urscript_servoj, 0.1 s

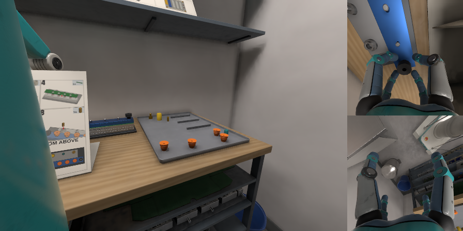R joints 85 53 -69 104 -83 92 158, 447 -180 1044, 0 0 -100, 0 100 0, 126, tips 0 -73 123, 72 0 123, 0 72 123, -72 0 123. L joints 28 129 -90 92 143 -46 50, 113 735 962, 0 0 -100, 24 -97 0, 44, tips 0 29 123, 28 0 123, 0 -29 123, -29 0 123. Torso joints 475. Base. Head 50 15. Camera 136 71 1118, 62 74 -26, 77 -64 0
servoj([1.4896, 0.9336, -1.2076, 1.8071, -1.4573, 1.6093, 2.7554]) # right
rq_move(0) # right
set_thumb([0.000, -0.073, 0.123]) # right
set_index([0.072, 0.000, 0.123]) # right
set_middle([0.000, 0.072, 0.123]) # right
set_ring([-0.072, 0.000, 0.123]) # right
servoj([0.4914, 2.2519, -1.5753, 1.5988, 2.4963, -0.7995, 0.8782]) # left
rq_move(166) # left
set_thumb([0.000, 0.029, 0.123]) # left
set_index([0.028, 0.000, 0.123]) # left
set_middle([0.000, -0.029, 0.123]) # left
set_ring([-0.029, 0.000, 0.123]) # left
set_torso([0.475])
set_base([0.000, 0.000, 0.0000])
set_head([0.8715, 0.2620])

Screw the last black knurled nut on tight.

servoj([0.3948, 2.2533, -1.5173, 1.5973, 2.5581, -0.7814, 1.3283]) # left
rq_move(167) # left
set_index([0.029, 0.000, 0.123]) # left
set_middle([0.000, -0.028, 0.123]) # left
set_ring([-0.028, 0.000, 0.123]) # left
